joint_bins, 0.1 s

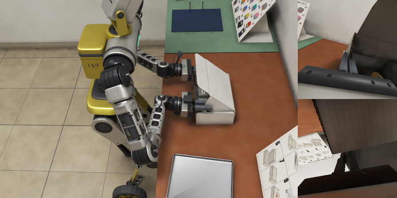R joints 24 38 -84 122 -58 -83 -86, 406 -108 116, 100 0 -8, 0 100 2, 14. L joints -16 19 -40 122 107 48 77, 404 118 117, 100 5 -7, 5 -100 3, 2. Torso joints 388. Base. Camera 298 -1066 1221, -11 67 -74, 99 8 -7

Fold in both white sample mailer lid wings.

128 128 128 128 128 128 128 32 128 128 128 128 128 128 128 0 128 128 128 128
